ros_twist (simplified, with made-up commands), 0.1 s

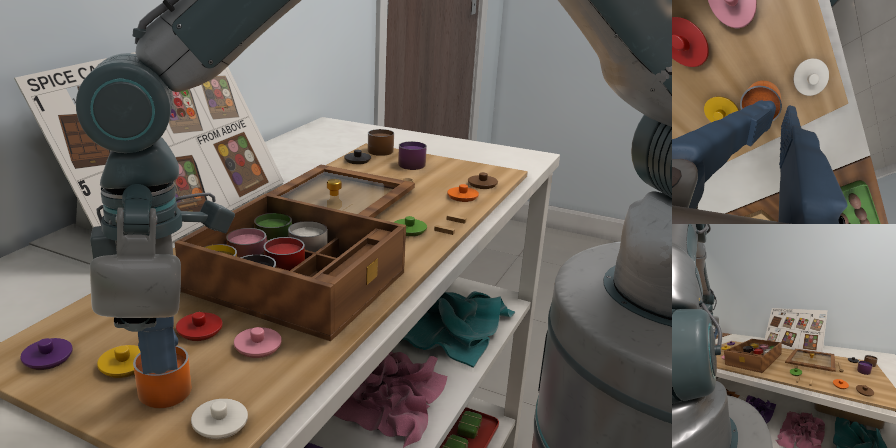R 342 517 878, -6 3 -100, -85 52 7, 13. Base. Camera -175 806 1270, 63 -66 -41, -72 -69 0

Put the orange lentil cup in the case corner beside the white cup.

twist: {linear: {x: 0.002, y: -0.005, z: -0.098}, angular: {x: 0.00, y: 0.00, z: 0.00}}
gripper: {position: 0.013}
cmd_vel: {linear: {x: 0.000, y: 0.000}, angular: {z: 0.00}}
